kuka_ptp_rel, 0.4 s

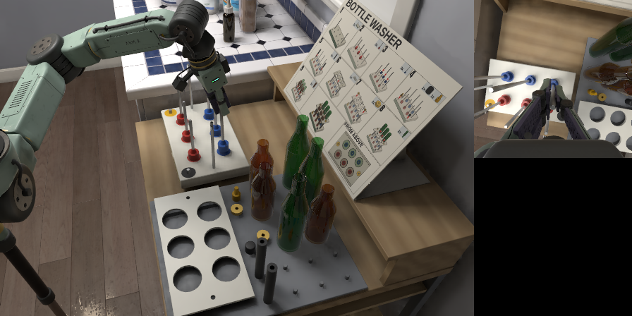R joints -77 98 67 106 -93 -97 -41, 708 196 988, 28 6 -96, 18 -98 -1, 6. Torso joints 615. Base. Camera 526 -566 1582, 20 68 -70, 96 -27 1

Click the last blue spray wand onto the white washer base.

PTP_REL {A1 0.04, A2 -0.80, A3 0.80, A4 0.46, A5 0.93, A6 0.55, A7 -0.18}
GRIP(0.0)
